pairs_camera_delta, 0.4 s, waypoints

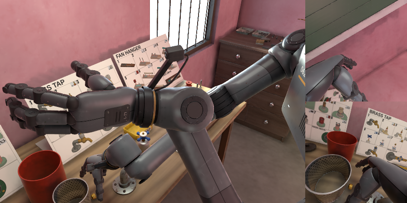R -193 266 784, -22 92 33, -57 -39 72, 72, tips 17 -13 122, 29 106 124, 6 44 74, -13 40 67. L -158 -33 376, -86 -42 31, 49 -46 74, 96, tips 17 13 122, 29 -106 123, 6 -107 125, -18 -107 121. Base. Camera 721, 0 -84 -55

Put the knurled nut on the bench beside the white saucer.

R: position x=+1 y=+10 z=+6 grip=-12 thumb thumb_x=+0 thumb_y=+9 thumb_z=+2 index index_x=-2 index_y=-14 index_z=+2 middle middle_x=+0 middle_y=+0 middle_z=+0 ring ring_x=+0 ring_y=+0 ring_z=+0 | L: position x=+0 y=+1 z=+0 | base forward=+0 left=+0 turn_left=+0.0
